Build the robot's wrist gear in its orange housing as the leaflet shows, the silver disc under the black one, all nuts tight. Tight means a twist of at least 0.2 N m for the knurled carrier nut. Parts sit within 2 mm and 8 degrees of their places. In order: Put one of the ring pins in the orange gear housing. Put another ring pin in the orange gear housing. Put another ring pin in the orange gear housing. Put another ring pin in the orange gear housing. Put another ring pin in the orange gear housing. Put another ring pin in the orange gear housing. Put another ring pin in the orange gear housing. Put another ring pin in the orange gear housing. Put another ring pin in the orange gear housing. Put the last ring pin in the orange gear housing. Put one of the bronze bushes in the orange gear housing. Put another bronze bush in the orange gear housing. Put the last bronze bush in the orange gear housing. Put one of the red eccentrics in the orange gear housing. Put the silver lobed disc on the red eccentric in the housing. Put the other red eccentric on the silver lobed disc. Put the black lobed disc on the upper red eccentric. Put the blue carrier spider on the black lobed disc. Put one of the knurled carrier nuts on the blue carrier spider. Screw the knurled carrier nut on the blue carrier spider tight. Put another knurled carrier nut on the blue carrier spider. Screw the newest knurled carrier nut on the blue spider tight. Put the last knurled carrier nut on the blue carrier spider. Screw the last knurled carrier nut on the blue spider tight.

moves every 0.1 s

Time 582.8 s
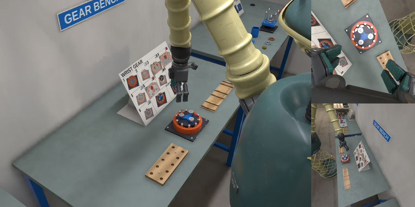C538 R529704521501600500515500401112e521542460

hold
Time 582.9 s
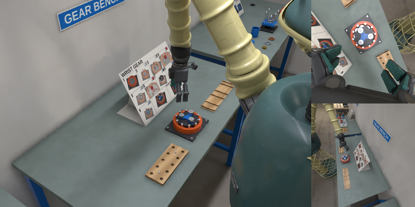C538 R529704521501600500515500401112e521542460

done
